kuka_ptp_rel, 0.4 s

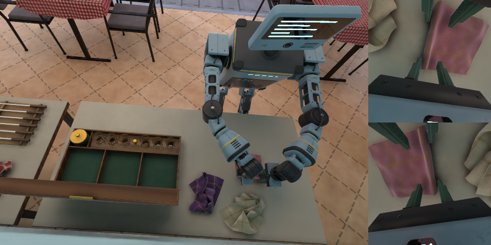R joints 109 6 -82 45 89 -88 -52, 634 -62 24, -12 15 -98, 99 0 -12, 38. L joints 111 2 -85 40 92 -87 -53, 635 37 27, -12 -15 -98, -99 0 12, 38. Torso joints 371. Base. Camera 918 -418 1022, -50 3 -86, -5 100 6

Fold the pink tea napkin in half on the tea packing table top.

R: PTP_REL {A1 1.79, A2 0.73, A3 0.97, A4 1.84, A5 0.48, A6 -2.14, A7 1.35}
L: PTP_REL {A1 2.82, A2 1.02, A3 -1.47, A4 2.22, A5 2.82, A6 -1.16, A7 1.49}
